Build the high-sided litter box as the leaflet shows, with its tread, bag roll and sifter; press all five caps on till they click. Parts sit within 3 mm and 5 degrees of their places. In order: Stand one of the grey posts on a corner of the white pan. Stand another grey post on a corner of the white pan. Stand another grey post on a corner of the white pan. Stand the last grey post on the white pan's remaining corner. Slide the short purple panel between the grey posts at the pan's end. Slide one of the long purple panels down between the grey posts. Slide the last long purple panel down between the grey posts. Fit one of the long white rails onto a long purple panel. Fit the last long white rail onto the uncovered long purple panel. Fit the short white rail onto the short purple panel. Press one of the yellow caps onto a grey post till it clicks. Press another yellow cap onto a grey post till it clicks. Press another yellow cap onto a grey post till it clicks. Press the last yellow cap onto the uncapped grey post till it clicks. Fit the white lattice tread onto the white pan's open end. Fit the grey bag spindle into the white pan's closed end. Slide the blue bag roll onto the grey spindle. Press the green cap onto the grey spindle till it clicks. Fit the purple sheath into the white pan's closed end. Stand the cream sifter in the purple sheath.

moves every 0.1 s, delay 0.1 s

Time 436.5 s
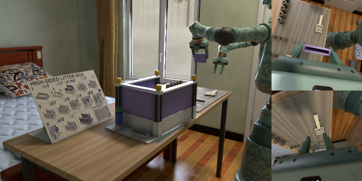C513 R663579740469585458580499440042e749515780 L611538673531586540579500439078e616501583

R487526473490500509500 L501494492499508500500
R490521479492500507500 L501497496
R493515485494500505500 L501499499500501500500
R497508492497500503500
hold
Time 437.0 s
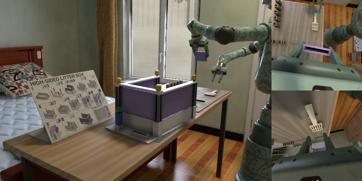C513 R656592727459571443580499441042e746530774 L611536670536586536571500429078e616500583

R500500500
hold
R500501500
R500504499
R499508497
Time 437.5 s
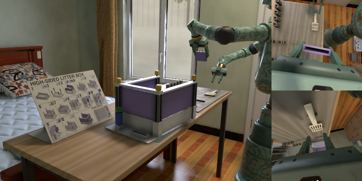C513 R656593726458571443580500441042e746530774 L611536670536586536571500430078e616500583

R497512496
R495515495
R495517495
R495517495
R496517496
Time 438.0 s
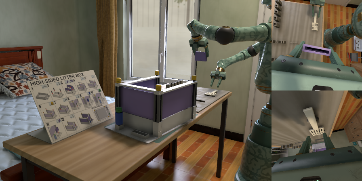C513 R653601724458571443581499441042e743535771 L611536670536586536571500430078e616500583

R496517495500499501503
R498516496
R498513497501500500496
R499510498
R499508498
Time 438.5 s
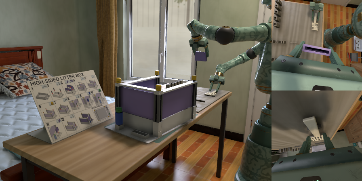C513 R652609722459571443581500442041e739540767 L611536670536586536571500430078e616500583

R499505499
hold
hold
hold
R501501500500500500495
R501502500
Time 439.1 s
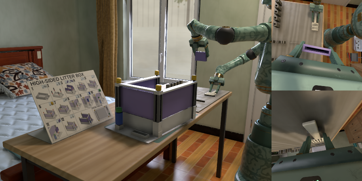C513 R651611722459571443581500441041e739541765 L611536670536586536571500430078e616500583

hold
hold
R501500500500500500464
hold
hold
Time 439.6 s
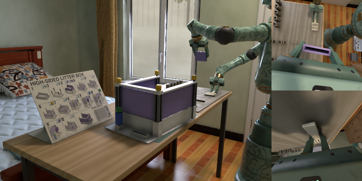C513 R651612722459571443581500441021e739541765 L611536670536586536571500430078e616500583

hold
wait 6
R499488500
R499475502501500499500
R501465506503500497500
R504460509506501495500
